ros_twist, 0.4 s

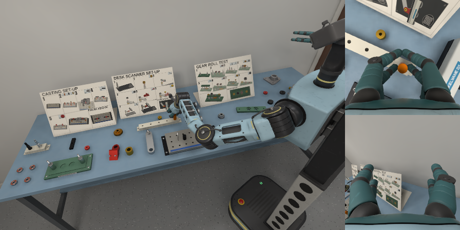R 394 -453 1268, 97 22 -7, 19 -94 -28, 112, tips 19 -66 131, 19 66 131, -19 66 131, -19 -66 131. L 662 314 916, 51 0 -86, 0 -100 0, 0, tips 19 6 131, 19 -8 131, -19 -17 131, -19 18 131. Base. Camera -128 801 1740, 63 -38 -67, -58 -81 -9

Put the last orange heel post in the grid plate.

right_twist: {linear: {x: 0.000, y: 0.000, z: 0.000}, angular: {x: 0.00, y: 0.00, z: 0.00}}
right_gripper: {position: 0.112}
right_thumb: {thumb_x: 0.000, thumb_y: 0.000, thumb_z: 0.000}
right_index: {index_x: 0.000, index_y: 0.000, index_z: 0.000}
right_middle: {middle_x: 0.000, middle_y: 0.000, middle_z: 0.000}
right_ring: {ring_x: 0.000, ring_y: 0.000, ring_z: 0.000}
left_twist: {linear: {x: -0.001, y: 0.002, z: 0.010}, angular: {x: 0.00, y: 0.00, z: 0.00}}
left_gripper: {position: 0.000}
left_thumb: {thumb_x: 0.000, thumb_y: 0.002, thumb_z: 0.002}
left_index: {index_x: 0.000, index_y: -0.003, index_z: 0.003}
left_middle: {middle_x: 0.000, middle_y: -0.001, middle_z: 0.002}
left_ring: {ring_x: 0.000, ring_y: 0.004, ring_z: 0.001}
cmd_vel: {linear: {x: 0.000, y: 0.000}, angular: {z: 0.000}}
